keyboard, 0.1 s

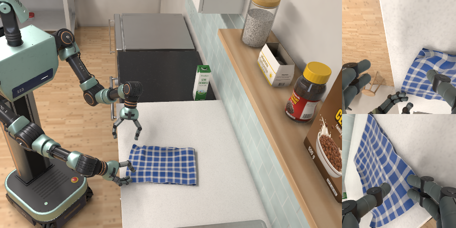R -73 1242 920, 72 62 30, -41 74 -54, 24, tips 0 -21 145, 12 20 146, -12 20 147. L -111 1209 1122, -9 89 -45, 99 13 6, 83, tips 0 50 146, 12 -50 147, -12 -50 147. Camera 2194, 6 68 73, 100 -9 0

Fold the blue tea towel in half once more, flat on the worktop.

R> a1 f1 s1
